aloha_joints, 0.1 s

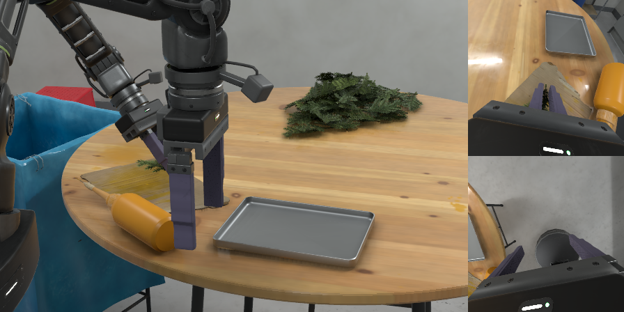R joints -48 32 -15 89 -9 71 38, 460 47 993, 0 0 -100, 0 -100 0, 110. L joints 112 27 29 97 32 54 -128, 227 632 807, 62 -17 -77, -27 -96 0, 15. Torso joints 506. Camera 719 -776 1402, -24 90 -36, 97 25 -2
[1.955, 0.463, 0.499, 1.701, 0.559, 0.943, -2.229, 0.13, -0.837, 0.562, -0.264, 1.553, -0.156, 1.247, 0.664, 1.00, 0.506]

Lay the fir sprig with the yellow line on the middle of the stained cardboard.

[1.969, 0.504, 0.453, 1.705, 0.570, 0.943, -2.306, 0.10, -0.838, 0.561, -0.264, 1.551, -0.156, 1.250, 0.664, 1.00, 0.505]
